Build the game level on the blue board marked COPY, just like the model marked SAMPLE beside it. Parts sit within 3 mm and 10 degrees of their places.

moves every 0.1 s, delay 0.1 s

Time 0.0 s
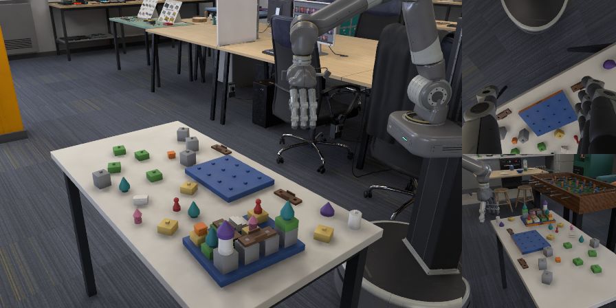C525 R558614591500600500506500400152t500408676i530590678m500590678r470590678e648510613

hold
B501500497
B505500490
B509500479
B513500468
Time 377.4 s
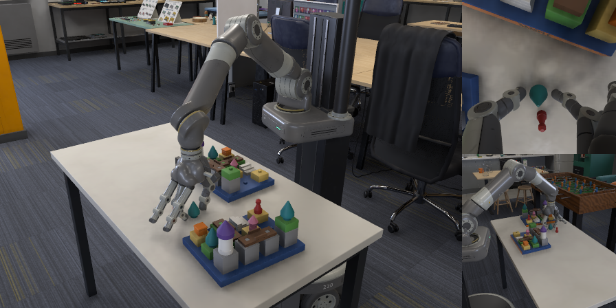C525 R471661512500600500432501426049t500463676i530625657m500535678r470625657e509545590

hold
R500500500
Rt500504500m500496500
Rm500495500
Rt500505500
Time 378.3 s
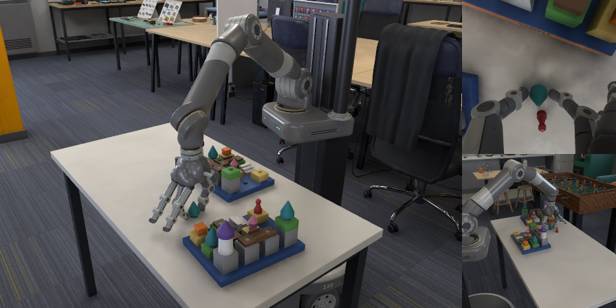C525 R471661512500600500432500426036t500468676i530625657m500528678r470625657e509545590

Rt500500501m500499500
Rt500503499i500498502m500494498r500499501
Rt500508498i500494505m500488496r500495505
Rt500511497i500493506m500484495r500491508
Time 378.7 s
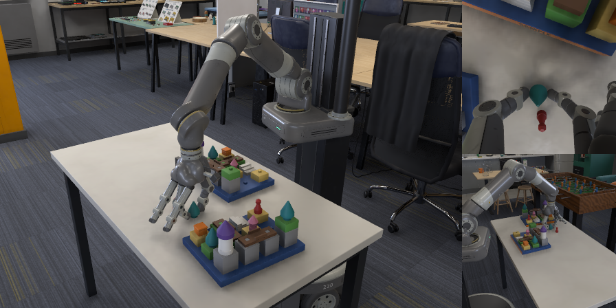C525 R471661512500600500432500426032t500470676i530624658m500525678r470624657e509545590

Rt500510497i500492506r500491507
Rt500511497i500492506m500484495r500492506
Ri500492506r500492506
Ri500492505r500492505
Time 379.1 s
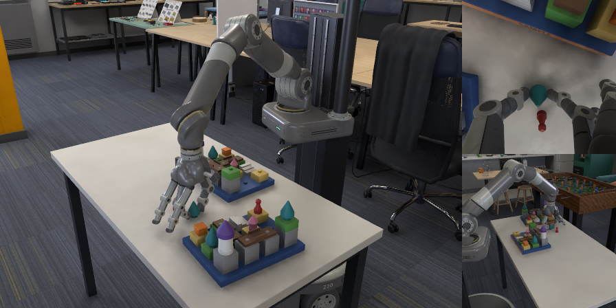C525 R471661512500600500432500426030t500471676i530614665m500524678r470614666e509545590

R500499500i500492505r500492505
R500495500i500492505
R500491500i500492505r500494503
R500486500i500492504
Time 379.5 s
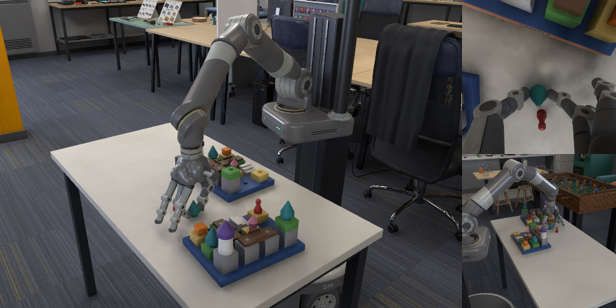C525 R471660512500600500432500426030t500471676i530604672m500525678r470605672e510545590

R500482501i500493503r500495503
R501477501i500495502r500495502
R501474501
R501470502
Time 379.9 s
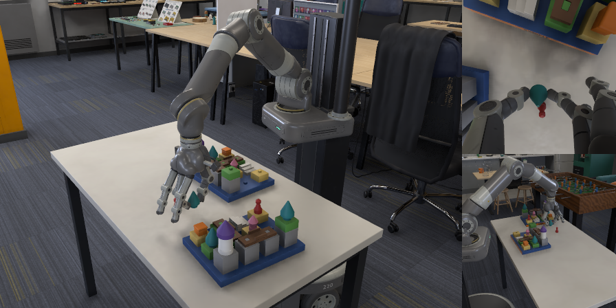C525 R472651512500600500432500426030t500471676i530596675m500525678r470598675e511541592

R503469505i500498501r500497501
R509469511
R516473519e511476521
R523480527
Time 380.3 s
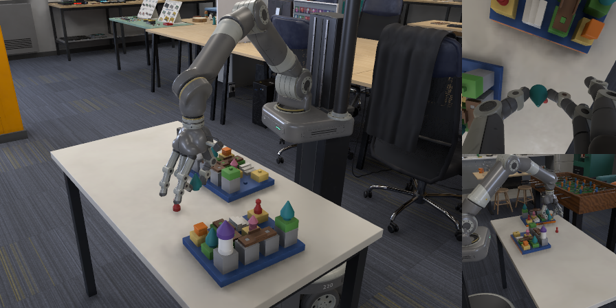C525 R474638516500600500432500426030t500471676i530595676m500525678r470595676e515534597

R527487531
R529491530
R528491529
R526492527
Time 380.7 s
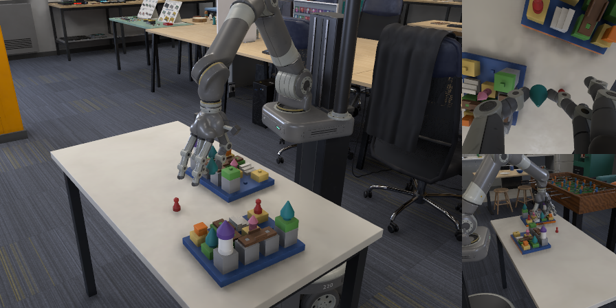C525 R486632529500600500432500426030t500471676i530594676m500525678r470594676e523522609

R523494524
R520497521
R516500519
R512505514
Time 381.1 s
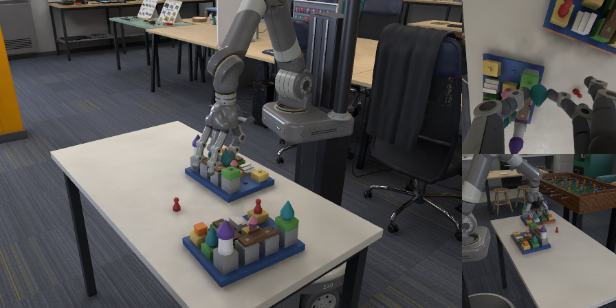C525 R496630539500600500432500426030t500471676i530594676m500525678r470594676e532515618

R509509510
R505510505
R502508502
hold
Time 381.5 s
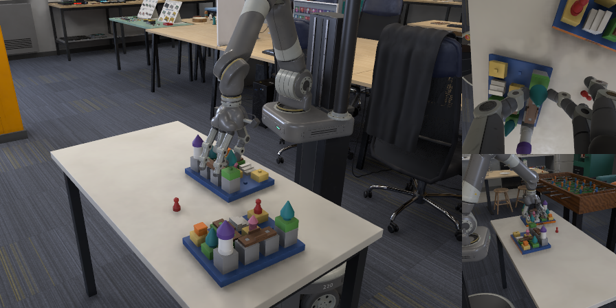C525 R499634543500600500432500426030t500471676i530594676m500525678r470594676e534513620

R500501500
hold
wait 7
R500501500
R499502500
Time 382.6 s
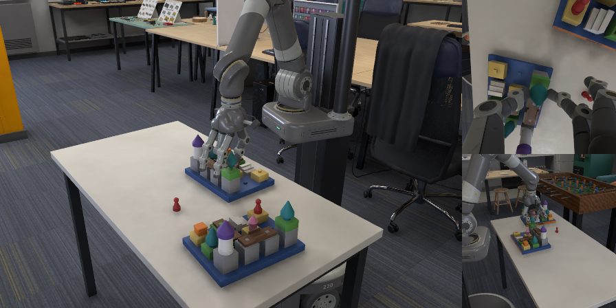C525 R499635543500600500432500426030t500471676i530594676m500525678r470594676e533514619

R498503500
R498503501
R500503501
R501503500
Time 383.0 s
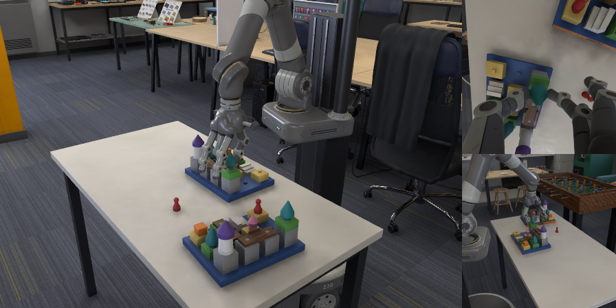C525 R499636543500600500432500426030t500471676i530594676m500525678r470594676e533514619

R500504500
R500500500
hold
hold
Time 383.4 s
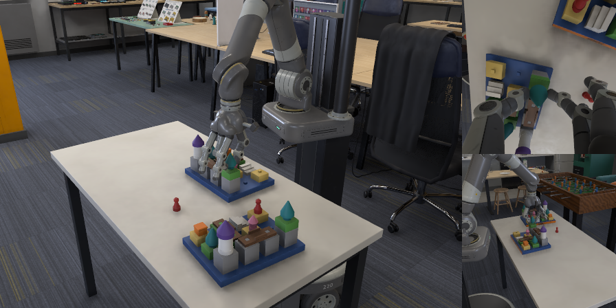C525 R499636543500600500432500426029t500471676i530594676m500524678r470594676e533514619

hold
hold
hold
R500500500500498500500
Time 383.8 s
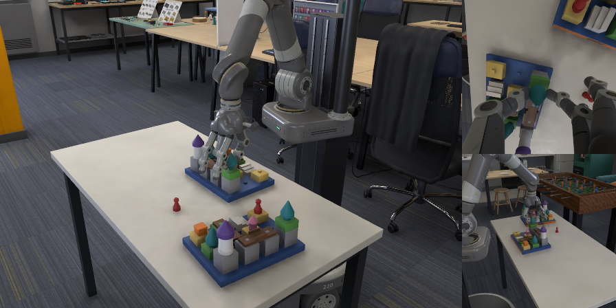C525 R499636543500600500432500426027t500472676i530594676m500523677r470594676e533514619

R500500500500495500500
R500500500500493500500t500510497m500487496
R500500500500493500500
R500500500500493500500
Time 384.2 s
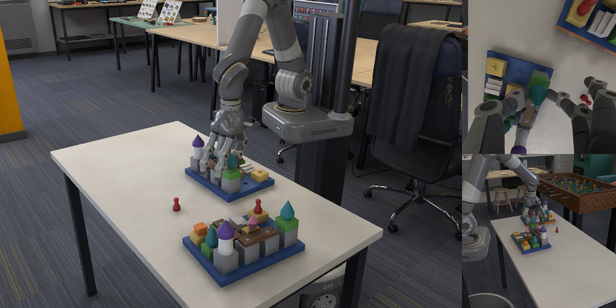C525 R499636543500600500438500421027t500472676i530594676m500523677r470594676e532514619

R500500500500492500500
R500501500500492500500
R500501500500493500500
R501501500500493500500
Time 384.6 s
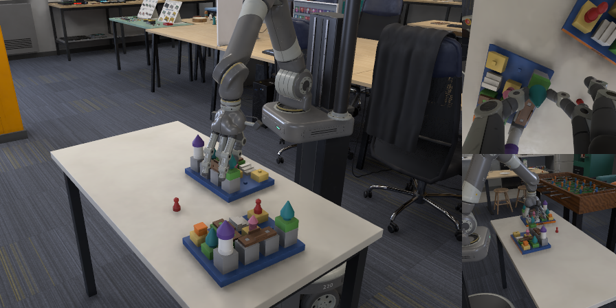C525 R499636543500600500448500414027t500473675i530594676m500523677r470594676e532514619

R501500500500493500500
R500500501500493500500
R500501501500492500500
R500500500500494500500
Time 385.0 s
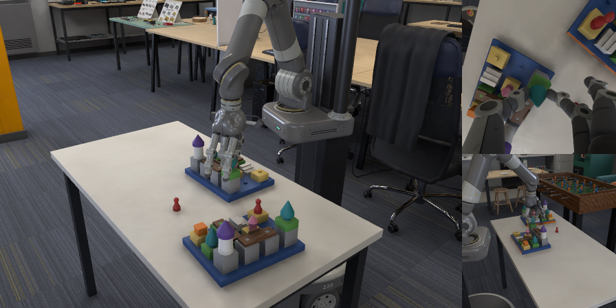C525 R499636543500600500458500409027t500473675i530594676m500523677r470594676e532514619

hold
hold
hold
R500501500
hold
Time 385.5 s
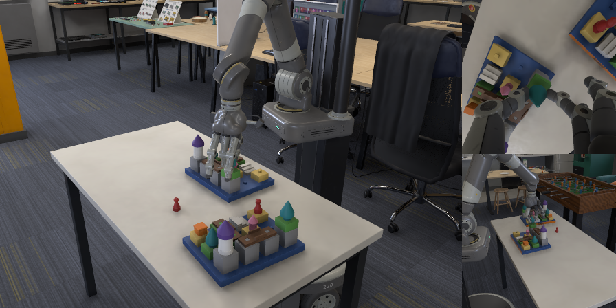C525 R499636543500600500462500408027t500473675i530594676m500523678r470594676e531514620

hold
hold
R500500500500498500500
R499500499500495500500
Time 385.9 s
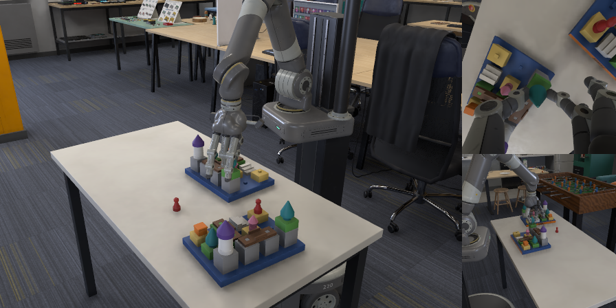C525 R499636543500600500462500408027t500473675i530594676m500523677r470594676e531514619

R499500499500494500500
R500500500500494500500
R501500500500493500500
R500500500500493500500
